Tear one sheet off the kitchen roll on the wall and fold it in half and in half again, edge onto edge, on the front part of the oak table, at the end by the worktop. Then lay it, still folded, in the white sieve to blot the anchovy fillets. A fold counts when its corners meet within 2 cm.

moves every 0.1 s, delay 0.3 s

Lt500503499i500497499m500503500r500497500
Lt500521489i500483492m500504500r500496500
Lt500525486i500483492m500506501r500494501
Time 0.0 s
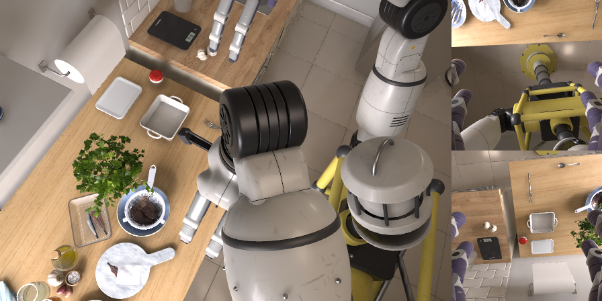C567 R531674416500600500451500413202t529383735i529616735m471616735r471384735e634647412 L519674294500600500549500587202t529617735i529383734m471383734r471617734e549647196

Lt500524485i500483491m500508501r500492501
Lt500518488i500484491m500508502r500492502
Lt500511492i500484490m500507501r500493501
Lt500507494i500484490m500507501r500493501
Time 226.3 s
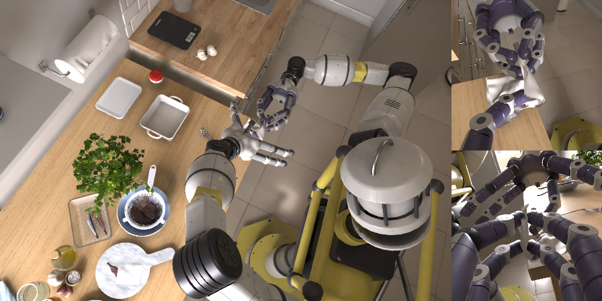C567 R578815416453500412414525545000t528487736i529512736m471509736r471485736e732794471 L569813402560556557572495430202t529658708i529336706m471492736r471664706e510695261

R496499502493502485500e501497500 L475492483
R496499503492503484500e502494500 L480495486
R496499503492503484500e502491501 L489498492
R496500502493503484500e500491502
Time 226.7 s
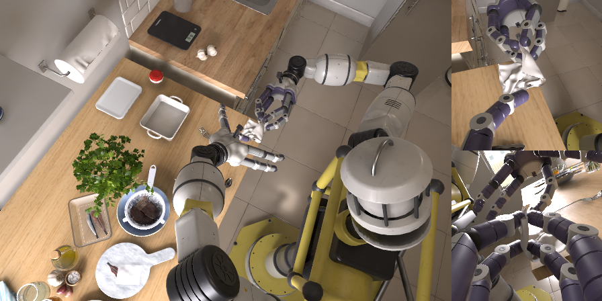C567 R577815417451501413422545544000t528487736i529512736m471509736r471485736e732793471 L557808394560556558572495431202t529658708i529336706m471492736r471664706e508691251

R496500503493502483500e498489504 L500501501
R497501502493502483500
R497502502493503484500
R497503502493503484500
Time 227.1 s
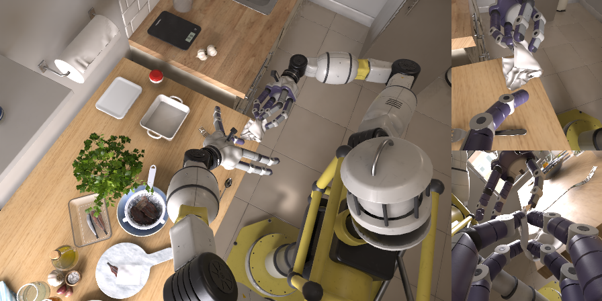C567 R575815418448505414439567541000t528487736i529511736m471509736r471485736e733790471 L553807391560556557571495430202t529658708i529336706m471492736r471664706e507690247

R497504502493502483500
R497505502494502482500r500524489
R497505501494501483500e496491505
R498505501494501484500e495493505
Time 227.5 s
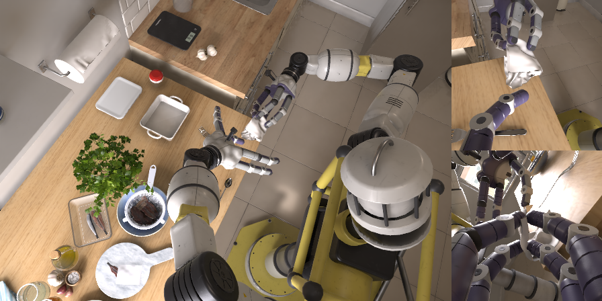C567 R573815420447510416460585535000t529487736i529511736m471509736r471484736e732785473 L553807391560556557571495430202t529658708i529336706m471492736r471664706e507690248

R498506501494501484500e493492506
R498506501494501484500
R498505500495501486500
R499505500495501487500
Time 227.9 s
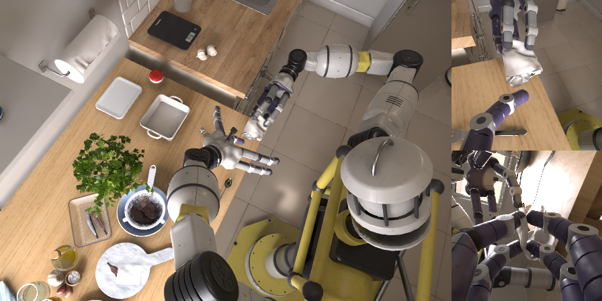C567 R572816420449516416481594529000t529487736i529511736m471508736r471484736e730780475 L553807391560556557571495430202t529658708i529336706m471492736r471664706e507690248

R499504500496501490500
R500503500497500493500
hold
R500502499
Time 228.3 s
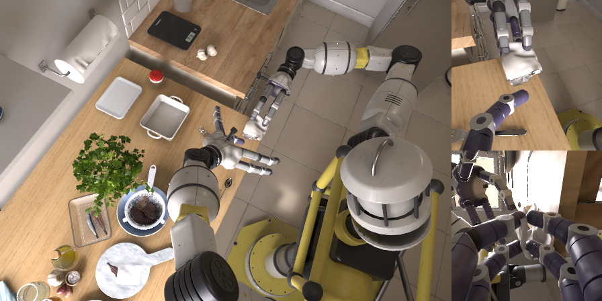C567 R571818421452522415506598521000t529487736i529511736m471508736r471483736e726776478 L553807391560556557571495430202t529658708i529336706m471492736r471664706e507690248

R500502499
R500502499500500500500
hold
hold
hold
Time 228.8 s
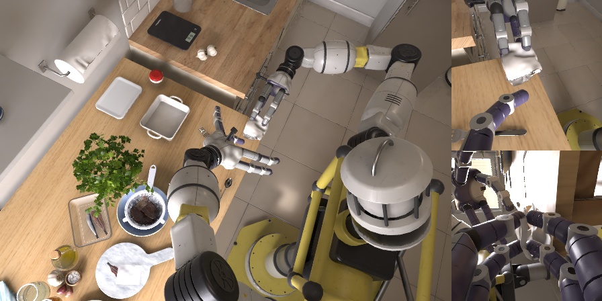C567 R571819421453523415510597520000t529487736i529511736m471508736r471484736e725775479 L553807391560556557571495430202t529658708i529336706m471492736r471664706e507690248

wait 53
Lm500498499r500487510
Lm500496499r500485512
Lm500496499r500485511
Lm500497500r500484511
Lm500498500r500484510
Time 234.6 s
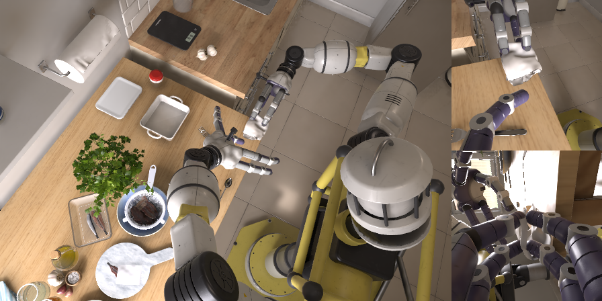C567 R571819421453523415511597520000t529487736i529511736m471508736r471484736e725775478 L553807391560556557571495430202t529658708i529336706m471492735r471661709e507690248

Lr500484509
Lr500483509
Lr500483508
Lr500483507
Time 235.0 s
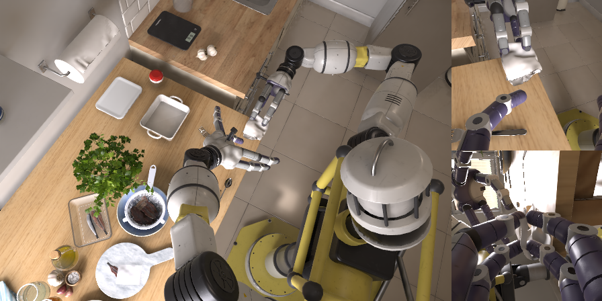C567 R571819421453523415511597520000t529487736i529511736m471508736r471484736e725775478 L553807391560556557571495430202t529658708i529336706m471488735r471642722e507690248

Lr500483507
Lr500482506
Lr500482505
Lr500482504
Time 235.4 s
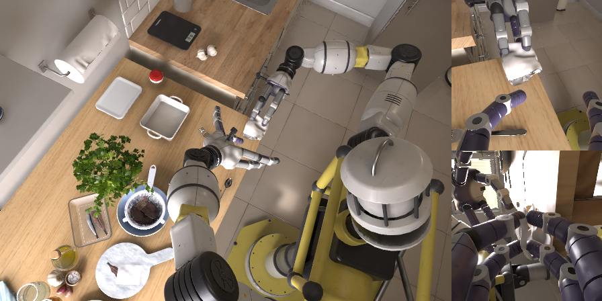C567 R571819421453523415511597520000t529487736i529511736m471508736r471484736e725775478 L553807391560556557571495430202t529658708i529336706m471487735r471618735e507690248

Lr500483503
L501500502r500487502
L504500506500498500500r500490501
L507500510501496501500r500492500
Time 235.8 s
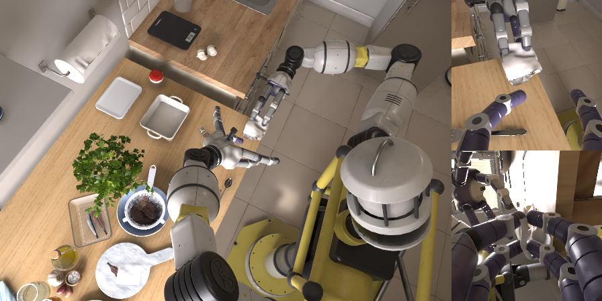C567 R571819421453523415511597520000t529487736i529511736m471508736r471484736e725775478 L553807391560556557571495430202t529658708i529336706m471487735r471595742e507690248

L510499512501495502500r500494499
L510498514501495502500r500494499
L511498514501495501500r500494499
L510500514502495501500r500493499
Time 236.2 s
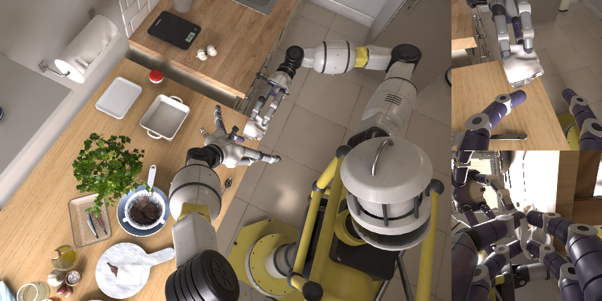C567 R571819421453523415511597520000t529487736i529511736m471508736r471484736e725775478 L554807392559556558573495431202t529658708i529336706m471487735r471581743e508690249

L510500514502495501500r500493499
L510501514502495501500r500494499
L510505513501496501500r500494499
L509508512r500494498
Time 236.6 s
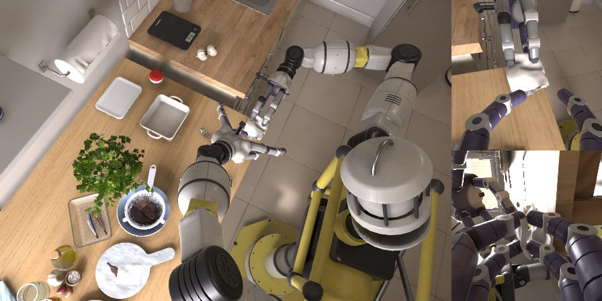C567 R571819421453523415510597520000t529487736i529511736m471508736r471484736e725775478 L558806399553556563577498437202t529658708i529336706m471487735r471573742e509689251

L507510510501499500500r500495498
L504509508r500495498
Rt501519492 L502505503r500494498
Lr500494498
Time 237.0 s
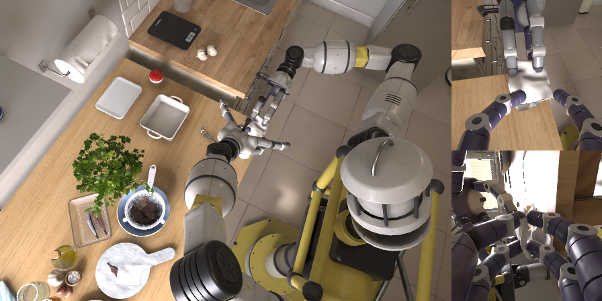C567 R571819421453523415511597521000t529487736i529511736m471508736r471484736e725775479 L562808406548556567581500442202t529658708i529336706m471487735r471563740e510691255

L500500500r500494498
Lr500494498
Lr500495498
hold
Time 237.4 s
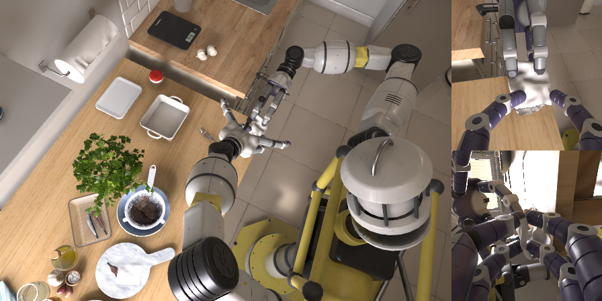C567 R571819421453523415511597520000t529487736i529511736m471508736r471484736e725775478 L563811408548556568581500442202t529658708i529336706m471487735r471556738e508694256

hold
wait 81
L500496500500500501500
L501492499501500501500
L501487499502500502500
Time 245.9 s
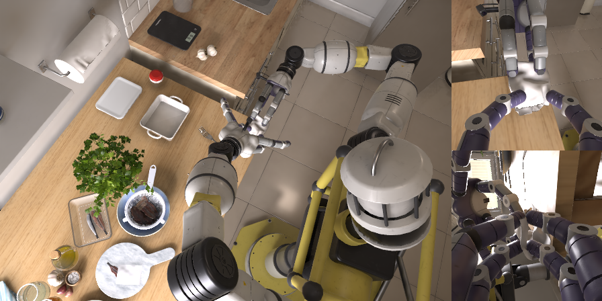C567 R571819421453523415511597520000t529487736i529511736m471508736r471484736e725775478 L563811408548556568581500442202t529658708i529336706m471487735r471550735e508695256

L499485500502500504500
L495484504503500505500
L491486507504500505500
L487493509504500505500
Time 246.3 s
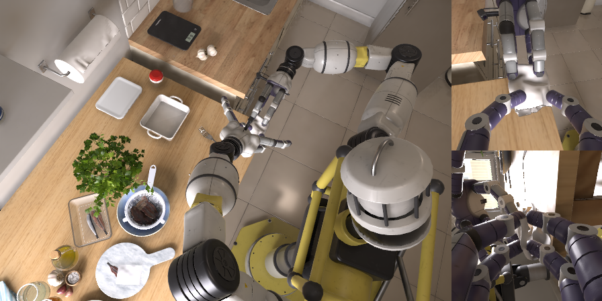C567 R571819421453523415511597520000t529487736i529511736m471508736r471484736e725775478 L563808408547556568581502442202t529658708i529336706m471487735r471550735e508693255

L487500508504500505500
L492508505503500503500
L496513502502500502500
L500515500
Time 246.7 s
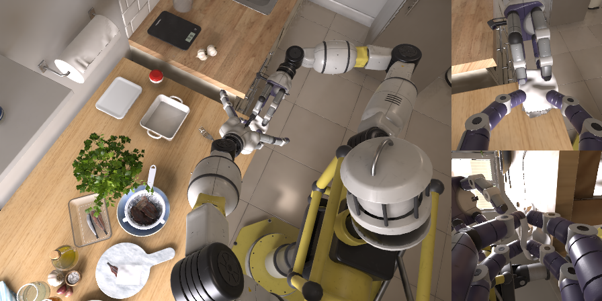C567 R571819421453523415511597520000t529487736i529511736m471508736r471484736e725775478 L560802410543556571581511442202t529658708i529336706m471487735r471550735e510689253

L502514499
L503514498
L503515497
L503515497
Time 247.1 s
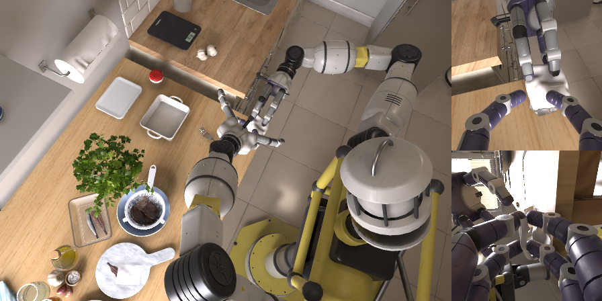C567 R571819421453523415511597520000t529487736i529511736m471508736r471484736e725775478 L557807411541556573580517442202t529658708i529336706m471487735r471550735e506695253

L504513497
L503510497
L504508497500500500500
L504505496
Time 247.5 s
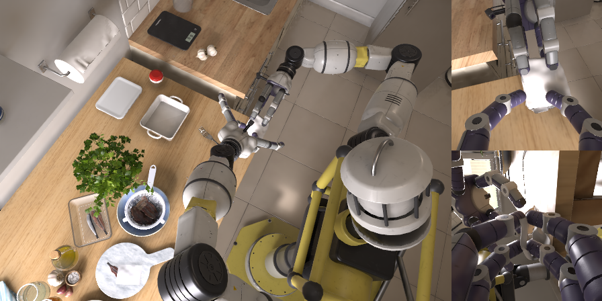C567 R571819421453523415511597520000t529487736i529511736m471508736r471484736e725775478 L559813410540555573580517443202t529658708i529336706m471487735r471549735e502701254

L504504495r500503500
L504502495
L505501496
L504498496498501499500
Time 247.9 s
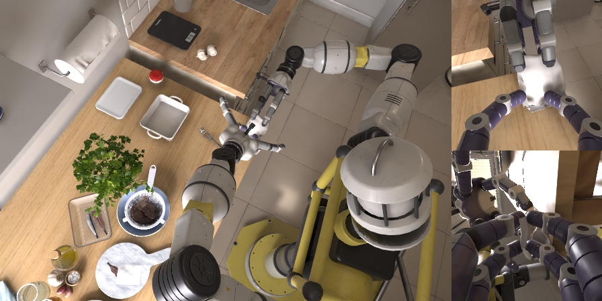C567 R571819421453523415511597521000t529486736i529511736m471508736r471484736e725775478 L560816410540555574580518443202t529658708i529336706m471487735r471545734e499705253

L503495497497501497500
L503496498495501495500
L503500498494501493500e515484509
L501504499494501493500
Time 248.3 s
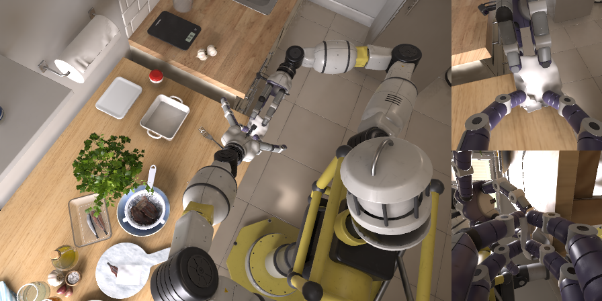C567 R571819421453524415511597521000t529486736i529511736m471508736r471484736e725775478 L562816409540555573581517444202t529658708i529336706m471487735r471542733e498706252

L500508498495501495500
L500510499496501496500
L501510499
L500509498498501499500
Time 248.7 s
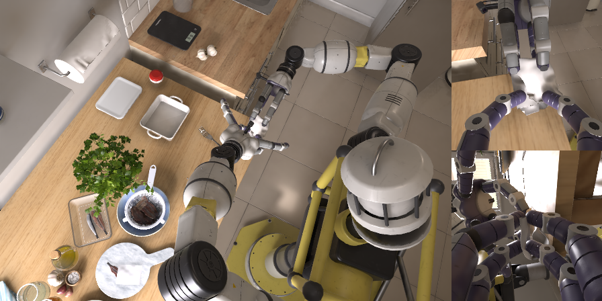C567 R571819421453524415511597521000t529486736i529511736m471508736r471484736e725775479 L563815409545555571582507443202t529658708i529336706m471487735r471542733e503701255

L501506497
L501504497
hold
hold
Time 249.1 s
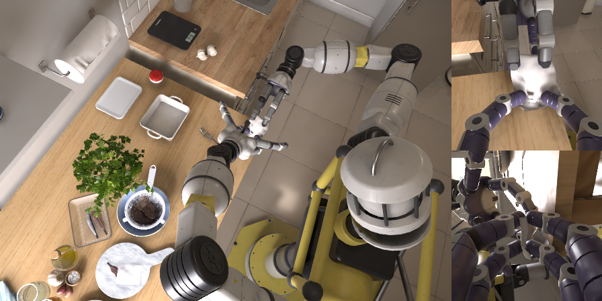C567 R571819421454524415511597521000t529486736i529511736m471508736r471484736e725775479 L563818409548555568582501442202t529658708i529336706m471487735r471540733e503702258

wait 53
L498503498
L496502500
L494501501
L493500501
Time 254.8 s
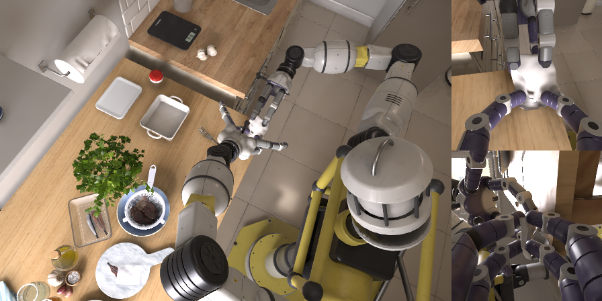C567 R571819421454524415511597522000t529486736i529511736m471508736r471484736e725775479 L562818409548555568582500443202t529658708i529336706m471487735r471539733e503702258

L493499501
L492499501
L491499501
L491498500
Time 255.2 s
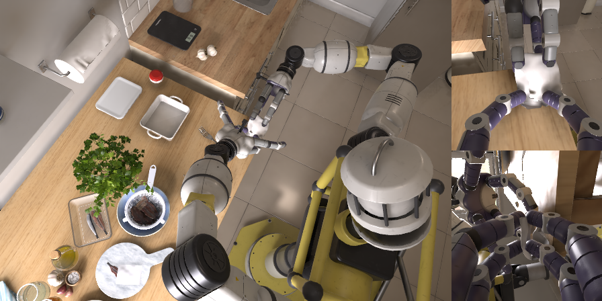C567 R571819421453524415511597521000t529486736i529511736m471508736r471484736e725775478 L561818410548555568582500442202t529658708i529336706m471487735r471542733e504702259

L491496501
L492495502
L494494502
L495491501
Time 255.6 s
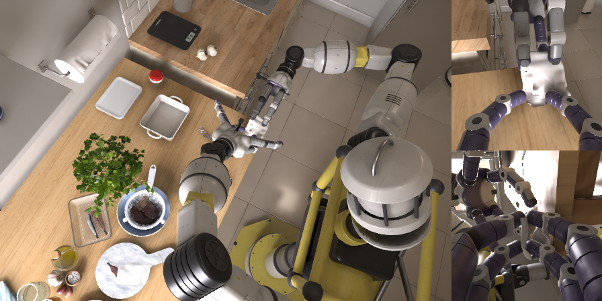C567 R571819421453524415511597521000t529486736i529511736m471508736r471484736e725775478 L557818410548556568582500442202t529658708i529336706m471487735r471548734e505701259

L496488500
L497486499
L496484497
L495485495
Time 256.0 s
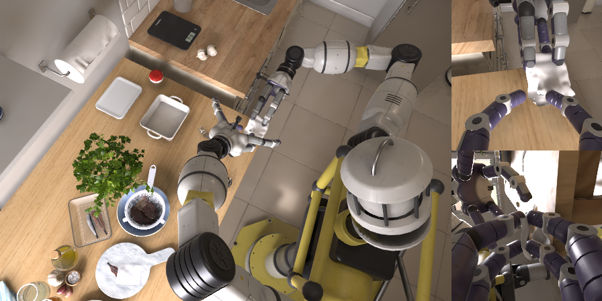C567 R571819421453523415511597520000t529486736i529511736m471508736r471484736e725775478 L554815411548556567581500442202t529658708i529336706m471487735r471549734e507698259

L496491496
hold
hold
hold
